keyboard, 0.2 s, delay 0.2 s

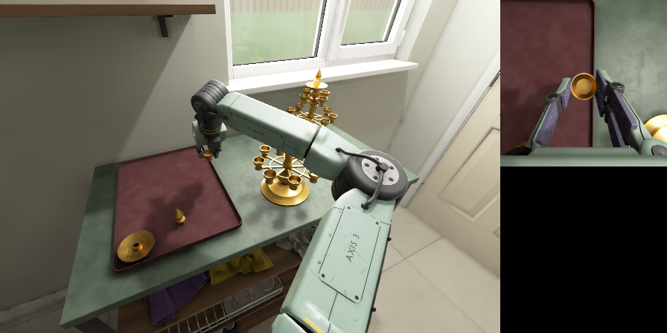R -140 390 574, -21 87 44, 90 0 44, 36. Base. Camera 521, 0 62 79, 100 0 0

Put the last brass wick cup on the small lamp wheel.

> d31 r29 s23 x8
